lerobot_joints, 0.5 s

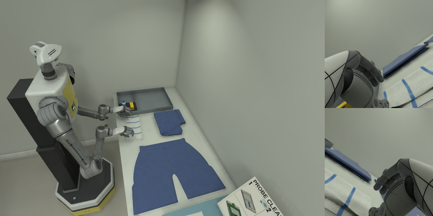R joints 21 27 -86 102 -55 -87 104, 474 -44 53, 64 -3 -77, 76 -4 64, 36, tips 14 25 134, 25 77 136, 7 77 135, -11 77 132. L joints -21 14 -24 106 -68 -18 76, 484 187 54, 64 -4 -77, -76 4 -64, 36, tips 14 -24 134, 25 -77 135, 6 -77 136, -11 -77 131. Torso joints 827. Base. Camera 439 -1007 1159, 23 73 -65, 97 -24 6
{"right_j1.pos": 20.7, "right_j2.pos": 27.0, "right_j3.pos": -86.0, "right_j4.pos": 102.0, "right_j5.pos": -55.4, "right_j6.pos": -86.8, "right_j7.pos": 103.8, "right_grip.pos": 35, "right_thumb_x.pos": 14.3, "right_thumb_y.pos": 24.6, "right_thumb_z.pos": 133.9, "right_index_x.pos": 25.1, "right_index_y.pos": 76.9, "right_index_z.pos": 135.9, "right_middle_x.pos": 6.6, "right_middle_y.pos": 76.6, "right_middle_z.pos": 135.2, "right_ring_x.pos": -11.3, "right_ring_y.pos": 76.9, "right_ring_z.pos": 131.6, "left_j1.pos": -21.1, "left_j2.pos": 13.8, "left_j3.pos": -24.3, "left_j4.pos": 106.5, "left_j5.pos": -68.3, "left_j6.pos": -18.0, "left_j7.pos": 76.4, "left_grip.pos": 35, "left_thumb_x.pos": 14.3, "left_thumb_y.pos": -24.4, "left_thumb_z.pos": 133.9, "left_index_x.pos": 24.9, "left_index_y.pos": -77.0, "left_index_z.pos": 135.4, "left_middle_x.pos": 6.4, "left_middle_y.pos": -76.9, "left_middle_z.pos": 135.6, "left_ring_x.pos": -11.3, "left_ring_y.pos": -77.0, "left_ring_z.pos": 131.2, "t1.pos": 826.9, "forward.pos": 0.0, "left.pos": 0.0, "turn_left.pos": 0.0}

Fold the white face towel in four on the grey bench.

{"right_j1.pos": 18.1, "right_j2.pos": 27.5, "right_j3.pos": -87.3, "right_j4.pos": 111.1, "right_j5.pos": -58.2, "right_j6.pos": -92.2, "right_j7.pos": 97.3, "right_grip.pos": 35, "right_thumb_x.pos": 14.0, "right_thumb_y.pos": 23.7, "right_thumb_z.pos": 134.4, "right_index_x.pos": 25.0, "right_index_y.pos": 76.8, "right_index_z.pos": 135.6, "right_middle_x.pos": 6.6, "right_middle_y.pos": 77.2, "right_middle_z.pos": 134.7, "right_ring_x.pos": -11.3, "right_ring_y.pos": 76.9, "right_ring_z.pos": 131.6, "left_j1.pos": -26.0, "left_j2.pos": 18.2, "left_j3.pos": -28.9, "left_j4.pos": 117.0, "left_j5.pos": -63.3, "left_j6.pos": -24.1, "left_j7.pos": 71.1, "left_grip.pos": 35, "left_thumb_x.pos": 14.3, "left_thumb_y.pos": -24.6, "left_thumb_z.pos": 133.9, "left_index_x.pos": 24.8, "left_index_y.pos": -77.6, "left_index_z.pos": 135.5, "left_middle_x.pos": 6.5, "left_middle_y.pos": -77.0, "left_middle_z.pos": 135.6, "left_ring_x.pos": -11.3, "left_ring_y.pos": -77.4, "left_ring_z.pos": 131.0, "t1.pos": 826.5, "forward.pos": -0.1, "left.pos": 0.1, "turn_left.pos": 0.0}
